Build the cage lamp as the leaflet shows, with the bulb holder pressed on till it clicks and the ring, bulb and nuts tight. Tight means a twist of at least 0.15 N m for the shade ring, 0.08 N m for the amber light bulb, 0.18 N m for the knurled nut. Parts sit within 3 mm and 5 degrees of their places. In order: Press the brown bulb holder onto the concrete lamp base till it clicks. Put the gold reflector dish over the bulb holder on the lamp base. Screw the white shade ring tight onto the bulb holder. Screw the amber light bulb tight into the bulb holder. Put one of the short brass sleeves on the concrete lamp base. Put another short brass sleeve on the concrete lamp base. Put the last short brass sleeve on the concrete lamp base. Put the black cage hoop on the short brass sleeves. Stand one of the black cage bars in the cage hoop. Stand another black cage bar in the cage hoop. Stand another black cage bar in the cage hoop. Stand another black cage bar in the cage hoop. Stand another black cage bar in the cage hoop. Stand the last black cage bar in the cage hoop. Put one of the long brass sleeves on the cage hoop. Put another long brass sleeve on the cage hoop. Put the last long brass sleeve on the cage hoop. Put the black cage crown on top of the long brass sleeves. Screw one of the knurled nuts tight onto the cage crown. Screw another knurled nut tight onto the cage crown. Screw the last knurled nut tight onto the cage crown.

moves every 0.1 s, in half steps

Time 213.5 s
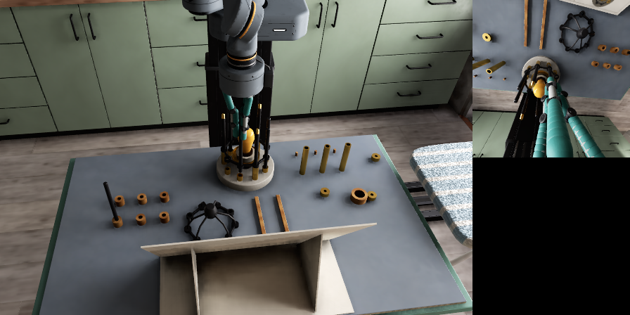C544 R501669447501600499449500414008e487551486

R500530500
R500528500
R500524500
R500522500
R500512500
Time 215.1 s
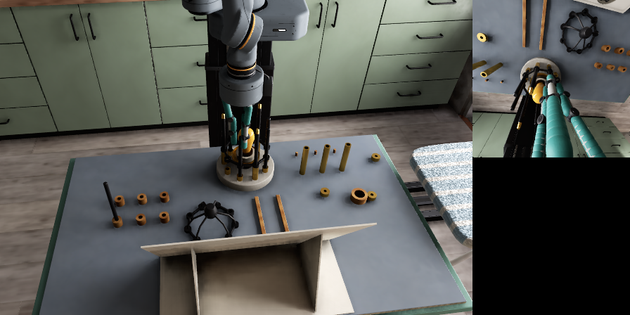C544 R501673447501600499449500414018e488553483

R498430498
R484422491
R466426485500500502505
R441452475
R420482465
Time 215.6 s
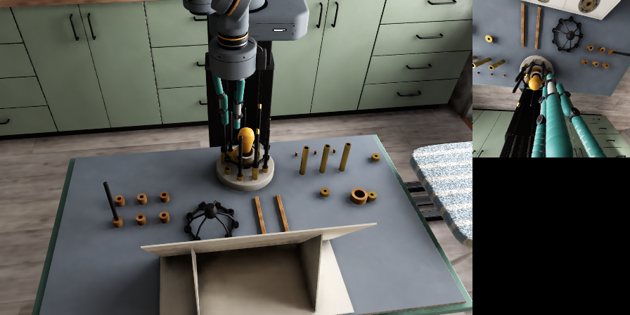C544 R494655444500600498449499414023e482546491

R407502462
R405510460
R407512460
R409512459
R409512459
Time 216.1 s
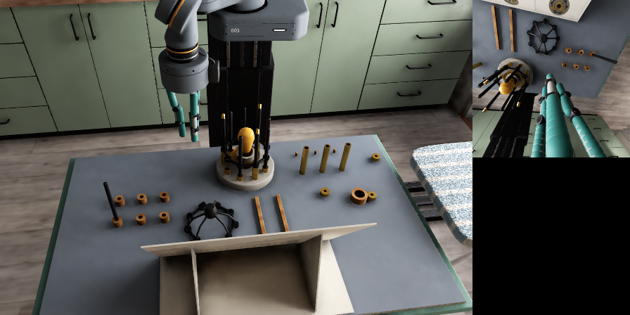C544 R471657434501600499449500414023e470552483

R407512460
R407512462
R409512461
R409512459
R409512459
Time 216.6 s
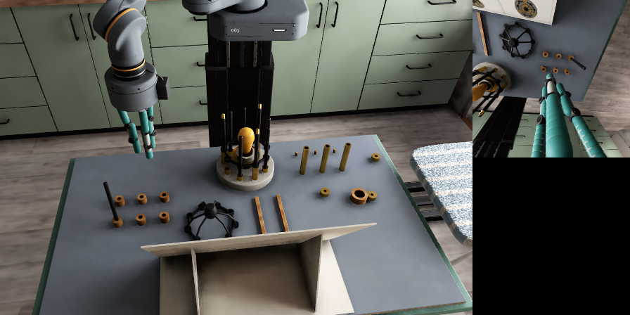C544 R444660422501600500449500414023e457563474

R409514459
R411516461
R427530468
R447542475
R470540484
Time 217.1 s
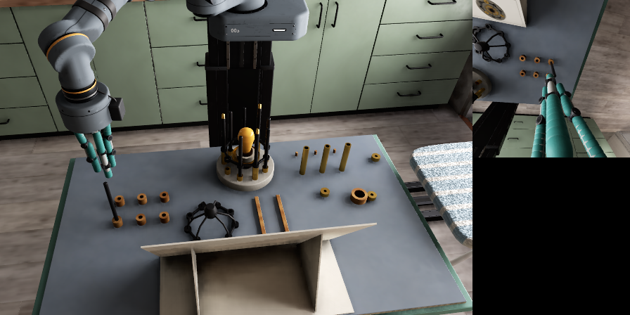C544 R423667413501600500449500414023e447582466

R490530492
R499514496498500502500
hold
R500500498
hold
